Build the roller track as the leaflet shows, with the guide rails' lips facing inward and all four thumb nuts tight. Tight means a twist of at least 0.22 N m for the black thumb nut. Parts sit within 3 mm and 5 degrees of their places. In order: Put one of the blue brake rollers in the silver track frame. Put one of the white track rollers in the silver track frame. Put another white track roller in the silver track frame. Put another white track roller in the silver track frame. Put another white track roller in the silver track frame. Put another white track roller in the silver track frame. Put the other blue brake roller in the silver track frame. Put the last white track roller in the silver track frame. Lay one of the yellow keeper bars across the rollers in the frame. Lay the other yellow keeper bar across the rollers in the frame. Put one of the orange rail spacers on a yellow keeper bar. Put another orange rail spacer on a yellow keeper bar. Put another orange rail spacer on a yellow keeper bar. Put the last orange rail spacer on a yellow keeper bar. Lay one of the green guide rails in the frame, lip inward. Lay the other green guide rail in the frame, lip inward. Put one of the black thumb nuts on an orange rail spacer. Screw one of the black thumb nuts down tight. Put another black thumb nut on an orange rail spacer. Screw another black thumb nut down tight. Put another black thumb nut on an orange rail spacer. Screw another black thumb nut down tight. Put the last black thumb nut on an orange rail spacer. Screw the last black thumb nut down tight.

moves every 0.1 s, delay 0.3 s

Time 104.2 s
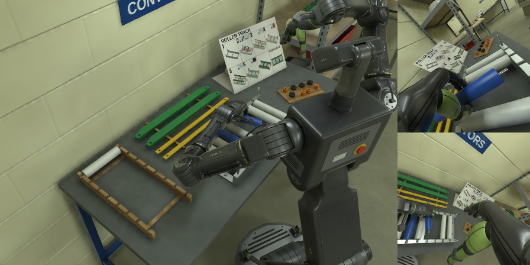C543 R587653524500600500456500590096t515488623i521606624m504606625r487607622l472604602e656629545 L556755547518593531455535418031t515477624i524431625m506431625r490457556l478458551e498729449

L534515513500509500500
L518519506
L507514500
hold
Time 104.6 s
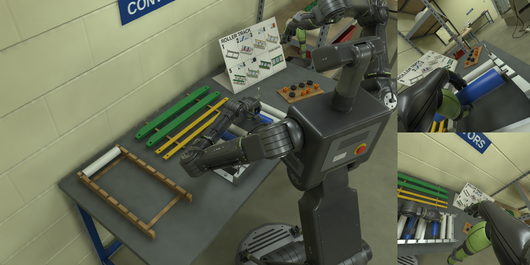C543 R587654524500600500456500590096t515488623i521606624m504606625r487607622l472604602e656629545 L572759554523593527442536427031t515477624i524431625m506431625r490457556l478458551e504734463

hold
hold
L501506501
L501514501501501501500
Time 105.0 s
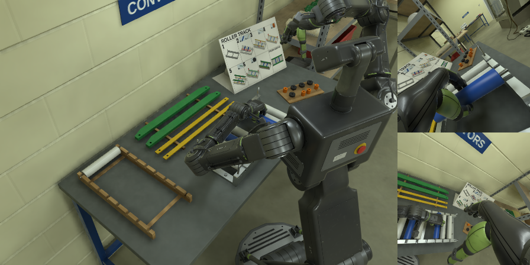C543 R587653524500600500456500590096t515488623i521606624m504606625r487607622l472604602e656629545 L574763555523593528442536427031t515477624i524431625m506431625r490457556l478458551e506736463

L502517500
L502514499
L501507499
Lt500479494
